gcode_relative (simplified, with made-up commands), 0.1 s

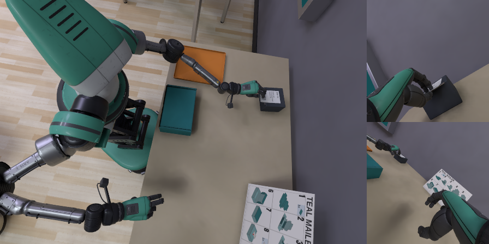R 344 -397 953, 31 13 -94, 90 27 33, 57, tips 15 11 124, 24 82 126, 7 83 126, -10 40 67, -21 39 60. L 813 212 859, 78 10 -62, -61 -8 -79, 0, tips 15 -43 123, 23 -58 125, 6 -59 125, -9 -40 61, -21 -40 55. Base. Camera 421 -331 1756, -1 33 -94, 99 16 5

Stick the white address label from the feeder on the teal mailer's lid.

T1 G91 G1 X0.0 Y0.0 Z0.0 A0.0 B0.0 C0.0 S57.0
T2 G91 G1 X0.0 Y0.0 Z0.0 A0.0 B0.0 C0.0 S0.0
T2 M100 (thumb) 1.0 -1.1 0.0
T2 M100 (index) 0.0 1.4 0.0
T2 M100 (little) -0.4 0.2 -1.5
